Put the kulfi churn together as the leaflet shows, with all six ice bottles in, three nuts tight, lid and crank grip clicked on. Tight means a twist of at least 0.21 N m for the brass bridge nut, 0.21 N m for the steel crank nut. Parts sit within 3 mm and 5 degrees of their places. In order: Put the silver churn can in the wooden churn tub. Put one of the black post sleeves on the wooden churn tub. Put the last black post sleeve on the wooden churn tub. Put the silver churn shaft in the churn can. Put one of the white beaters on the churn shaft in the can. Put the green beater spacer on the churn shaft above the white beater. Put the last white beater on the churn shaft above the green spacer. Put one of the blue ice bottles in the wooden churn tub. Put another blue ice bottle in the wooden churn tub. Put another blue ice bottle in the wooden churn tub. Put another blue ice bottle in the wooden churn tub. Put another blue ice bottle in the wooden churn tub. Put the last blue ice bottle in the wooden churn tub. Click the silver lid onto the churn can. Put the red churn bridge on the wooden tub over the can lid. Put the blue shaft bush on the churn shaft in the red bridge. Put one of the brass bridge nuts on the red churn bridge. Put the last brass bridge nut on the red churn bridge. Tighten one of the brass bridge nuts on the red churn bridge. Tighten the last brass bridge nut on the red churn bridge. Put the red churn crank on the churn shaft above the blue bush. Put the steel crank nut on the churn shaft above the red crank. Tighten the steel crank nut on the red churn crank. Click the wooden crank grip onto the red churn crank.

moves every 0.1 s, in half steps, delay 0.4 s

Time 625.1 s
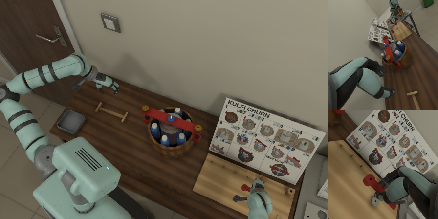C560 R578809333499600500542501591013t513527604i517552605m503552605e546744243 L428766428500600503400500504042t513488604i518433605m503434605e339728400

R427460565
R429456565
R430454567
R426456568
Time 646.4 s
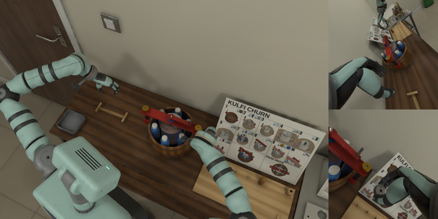C560 R532779378499600500549501587023t513519604i518555605m504555605e549736288 L428766428500600503400500504042t513488604i518433605m503434605e338728400

R426460553502482499500
R423472556500478500500
R430502552501476502500
R449542538502478501500
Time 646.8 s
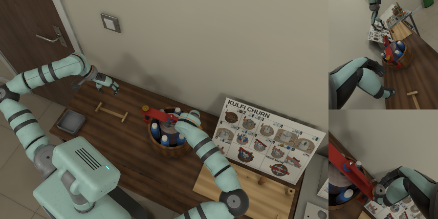C560 R515768391499600500538501593023t513519604i518555605m504555605e542731304 L427766428500600503400500504042t513488604i518433605m503434605e338728400

R473558521502482501500
R489554505502486501500
R498536499502492499500
hold
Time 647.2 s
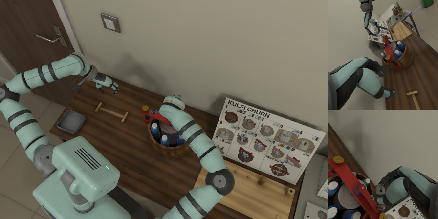C560 R499764404498600499523502597023t514519604i518555605m504555605e533730318 L427766428500600503400500503042t513488604i518433605m503434605e338728400

hold
hold
hold
hold
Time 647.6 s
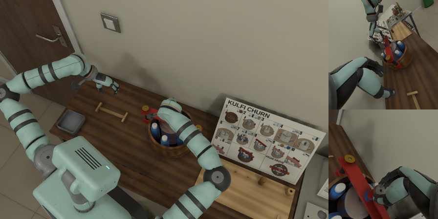C560 R495776407499600499512501599023t514519604i518555605m504555605e533738321 L428766428500600503400500504042t513488604i518433605m503434605e338728400

hold
R503498495
R503498495
hold
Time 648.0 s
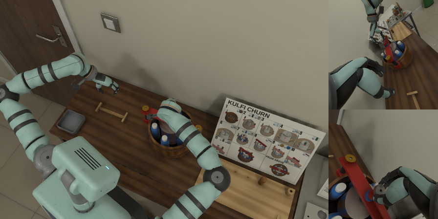C560 R495776407499600499512501599023t514519604i518555605m504555605e533738321 L427766428500600502400500503042t513488604i518433605m503434605e338728400

R501496496
hold
hold
R501502498
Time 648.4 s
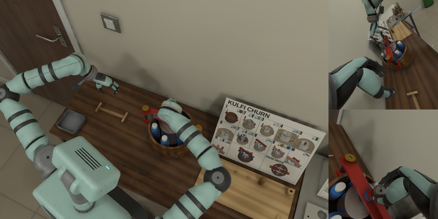C560 R495776407499600499512501599023t514519604i518555605m504555605e533738321 L427766428500600503400500504042t513488604i518433605m503434605e338728400

R502506499499500498500
R502508499497500497500
R500508500
R499508498499500498500
R499506498
hold
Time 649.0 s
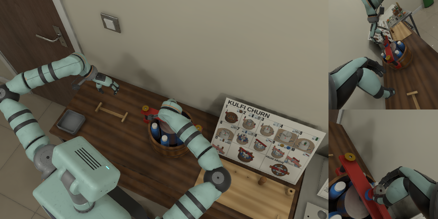C560 R495777407499600499512501599023t514519604i518555605m504555605e533739321 L427766428500600503400500504042t513488604i518433605m503434605e338728400

hold
hold
hold
hold
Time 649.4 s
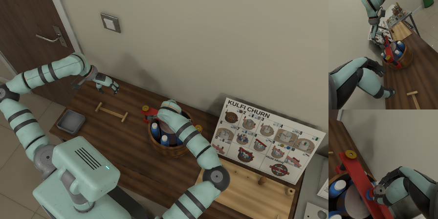C560 R495779408501600498512502599023t514519604i518555605m504555605e532739322 L427766428500600502400500504042t513488604i518433605m503434605e338728400

R499498496
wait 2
Rt500511498i500494499 L507498496500492500500t500498500i500502500m500502500
Rt500505499i500498499m500498499 L515498494500484500500t500496500i500503500m500501500
Rt500499500i500501500m500501500 L520496490500476500500t500498500i500502500
R501494496t500499500 L522494489502468499500
R503476495501500504500t500498500i500502500m500502500 L524496489502464499500
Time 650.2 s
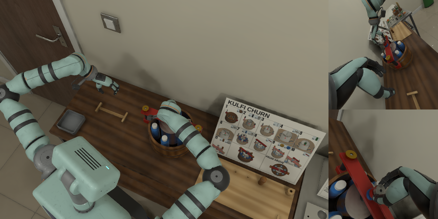C560 R495779408501600498512502599023t514519604i518555605m504555605e532739322 L427766428500600503400500504042t513488604i518433605m503434605e338728400

R507460496501500510500t500498500i500502500m500502500 L524498489500464500500
R514464492502500522500t500496500i500505500m500505500 L524498489500464500500
R522478489505500532500t500491500i500511500m500512500 L524498489500464500500
R528490488506502536500t499490500i500513500m500513500 L526498488500464500500
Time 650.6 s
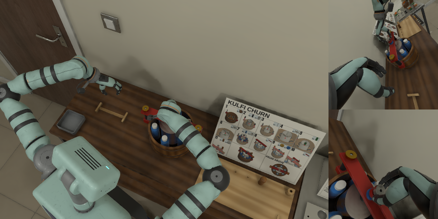C560 R495779407501600498512502599026t514517604i518556605m503556605e532739322 L431766427499600503401500485037t513485604i518436605m503435605e339728401

R530496487506502536500t499494500m500510500 L530498489502464499500
R531500487506500536500 L530496489502464499500
R535504483506500536500 L528496490500462500500
R537504483506502536500 L526498490500462500500
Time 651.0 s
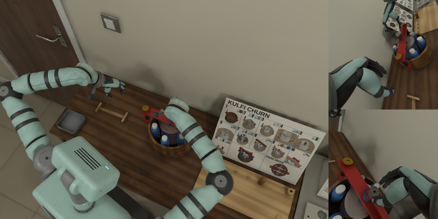C560 R497773407485599500512502599036t514513605i518562605m503562605e536740318 L436767425498600502409499459038t513486604i518436605m503435605e343727403

R537504483505502538500 L524498489500464500500
R535504483505500538500 L522498489500464500500
R535504485506500536500 L524498491502462499500
R535504485506500536500 L526496490502464499500
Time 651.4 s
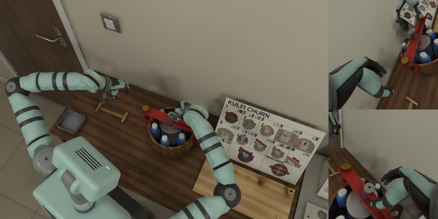C560 R503773404459591504512501599052t513507604i518571605m503571605e542748310 L443767424498600502424499435038t513486604i518436605m503435605e350725407

R533506484506500536500 L528498488500464500500e560472505
R531506485505502532500 L526498488500464500500e561474503
R527504486504502528500 L526498488500464500500e561476501
R520500490502500522500 L526498488500462500500
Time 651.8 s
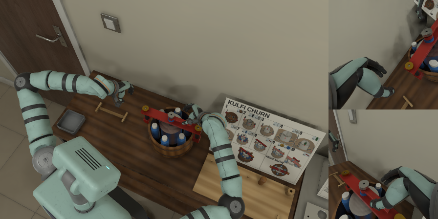C560 R511774402436576508513500599052t513507604i518571605m503571605e545758303 L448767422497600501446500416038t513486604i518436605m503435605e360722410

R511498495502500514500 L526496488502464499500
R505498496502500508500 L524498491502464499500
L523498493500464500500
L525496493500464500500
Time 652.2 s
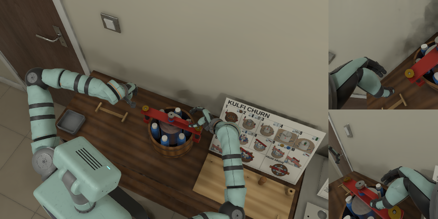C560 R517775399419558512514499599052t513507604i518571605m503571605e546767298 L454767420497600500471499404038t513486604i518436605m503435605e373716410

L525496493500464500500
L525498493502464499500
L524500491502464499500
L524500489500464500500
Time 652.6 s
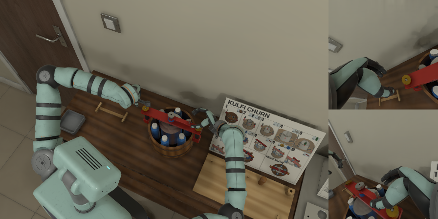C560 R519775398415551512514499599052t513507604i518571605m503571605e546769297 L460767418497600499502499400038t513486604i518436605m503435605e390709407

L523500487500464500500e561478461
L521500487500464500500e561474453
L520498490502466499500e557480454
L517496493502474499500e545492468
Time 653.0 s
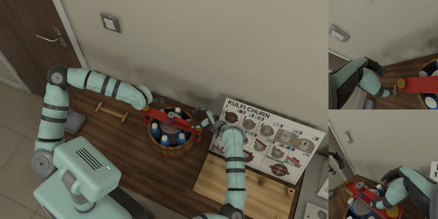C560 R519775398415551512514499599052t513507604i518571605m503571605e546769297 L466767417497600499527500404038t513486604i518436605m503435605e399705403

L512498497500480500500
L506500498500486500500
L502500499499492498500
L500498500499496498500
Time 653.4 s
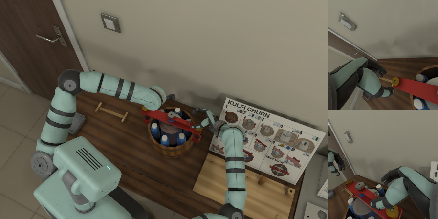C560 R519775398415551512514499599052t513507604i518571605m503571605e546769297 L472768414497600499554500416038t513486604i518436605m503435605e414699391

hold
hold
hold
hold
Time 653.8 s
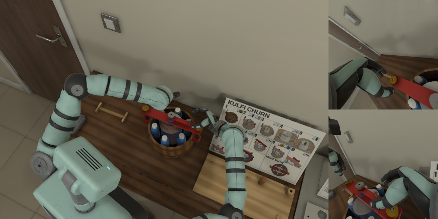C560 R519775398415551512514499599052t513507604i518571605m503571605e546769297 L473768414498600498561500421038t513486604i518436605m503435605e417700390

R496496499
R494496500 L496496499
hold
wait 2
Rt500506500i500494500m500494500 L520502490
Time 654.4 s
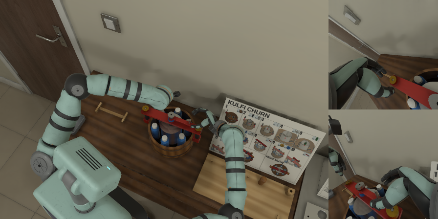C560 R519775398415551512514499599052t513507604i518571605m503571605e546769297 L474768414498600498562500421038t513486604i518436605m503435605e417700390

Rt500512500i500488500m500489500 L544506481
R498498501t500512500i500488500m500488500 L564512475
Rt500511500i500489500m500489500 L573516470502500499500
Rt500503500i500498500m500499500 L563518473
R495498497i500499500m500498500 L549518481
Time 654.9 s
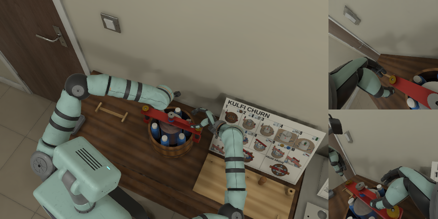C560 R518775398415551512514499599050t513508605i518570605m503570605e546769297 L475769413498600498562499422038t513486604i518436605m503435605e419700389

R485508500499498498500t500501500i500499500 L530522489
R476518503t500505499i499496499m500497499 L515526494
R472522504t500502500i500498500m500498500 L504528499
R474520504t500503500i500498500 L498524501
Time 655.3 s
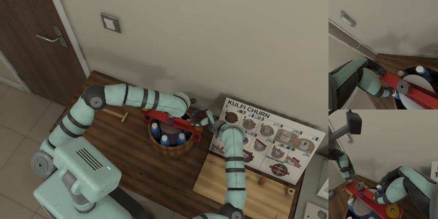C560 R519775398415551512514499599025t513520605i518557605m503558605e546769298 L490772408497600498562500422038t513486604i518436605m503435605e433707382

R484510501t500506498i500496499m500498499 L496514501
Rt500502500i500499500m500499500
R498496499t500499500i500501500
hold
